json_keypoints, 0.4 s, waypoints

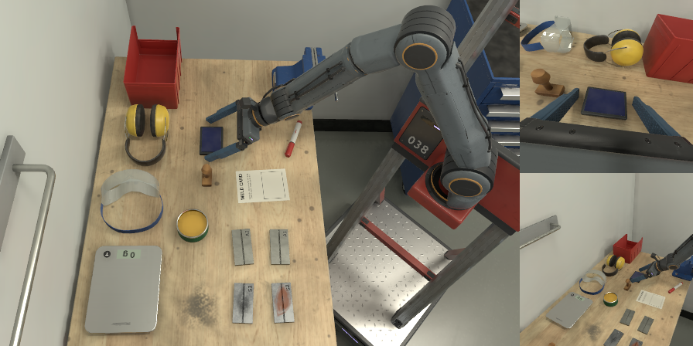R 388 -614 20, 54 -54 -64, -71 -71 0, 128. Camera 918 -22 1193, -40 -30 -86, -68 73 7
{"arm": {"points": [323.2, -548.7, 96.7, 440.3, -561.6, 19.3, 335.6, -666.2, 19.8]}}

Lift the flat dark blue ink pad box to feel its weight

{"arm": {"points": [323.0, -548.4, 96.9, 426.0, -575.6, 19.5, 349.5, -651.9, 20.0]}}
